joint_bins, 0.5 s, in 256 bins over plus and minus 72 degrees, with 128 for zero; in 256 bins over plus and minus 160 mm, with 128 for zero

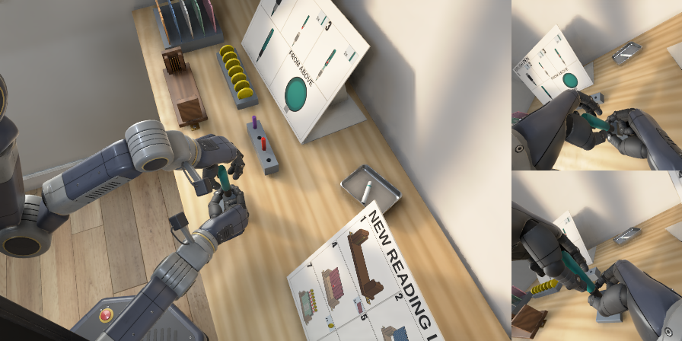R joints -32 17 -27 57 31 2 55, 402 272 848, -7 94 -34, 100 7 0, 1, tips 16 35 124, 17 58 125, 6 45 62, -10 43 56, -22 42 51. L joints 68 -11 -61 118 -25 -79 24, 404 269 904, 0 -1 -100, -81 -59 0, 29, tips 15 -25 125, 23 -69 126, 6 -69 125, -10 -41 66, -22 -39 59. Torso joints 650. Base. Camera 484 -205 1666, -1 54 -84, 100 -7 -6

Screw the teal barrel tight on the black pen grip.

128 128 128 128 128 128 128 0 128 128 128 128 128 128 128 128 128 128 128 128 128 128 128 106 164 114 115 126 83 207 38 128 122 128 128 134 128 128 133 128 128 128 128 128 128 128 128 128 128 128
